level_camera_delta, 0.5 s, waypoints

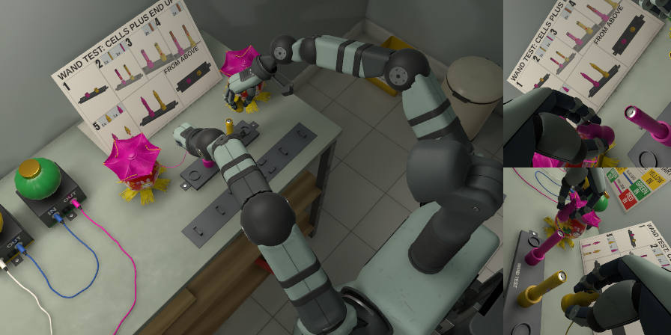R -62 1037 785, -13 99 -4, -98 -13 -17, 15, tips 13 24 105, 20 52 105, 6 53 106, -8 36 48. L -182 1037 655, -10 99 10, 65 14 -75, 14, tips 12 -25 105, 21 -51 106, 5 -51 106, -8 -36 48. Base. Camera 2010, -3 87 50, 100 3 0

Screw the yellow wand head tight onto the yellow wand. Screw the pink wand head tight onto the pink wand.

R477498473498474511485t501509498i499496499m500496499r500499500 L533497526508486508487t501490498i499506498m500506498r500500500 B500500500
